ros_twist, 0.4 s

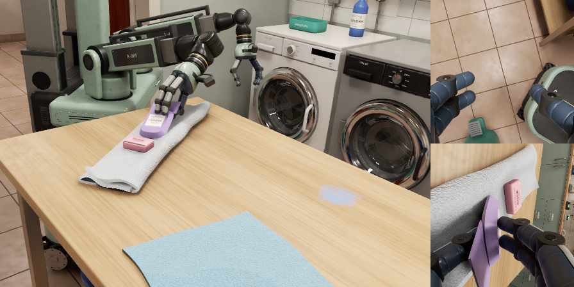R 320 -604 72, -38 -76 -53, -24 -47 85, 13, tips 0 -27 144, 12 3 148, -12 3 148. L 530 31 -27, 16 -30 -94, -89 -46 0, 60, tips 0 39 145, 12 -38 147, -12 -37 147. Camera 508 -1603 452, -5 91 -42, 100 8 5

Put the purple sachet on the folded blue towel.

right_twist: {linear: {x: 0.000, y: 0.000, z: 0.000}, angular: {x: 0.00, y: 0.00, z: 0.00}}
right_gripper: {position: 0.023}
right_thumb: {thumb_x: 0.000, thumb_y: 0.000, thumb_z: 0.000}
right_index: {index_x: 0.000, index_y: 0.014, index_z: 0.001}
right_middle: {middle_x: 0.000, middle_y: 0.014, middle_z: 0.001}
left_twist: {linear: {x: 0.000, y: 0.000, z: 0.000}, angular: {x: 0.00, y: 0.00, z: 0.00}}
left_gripper: {position: 0.060}
left_thumb: {thumb_x: 0.000, thumb_y: 0.000, thumb_z: 0.000}
left_index: {index_x: 0.000, index_y: 0.000, index_z: 0.000}
left_middle: {middle_x: 0.000, middle_y: 0.000, middle_z: 0.000}
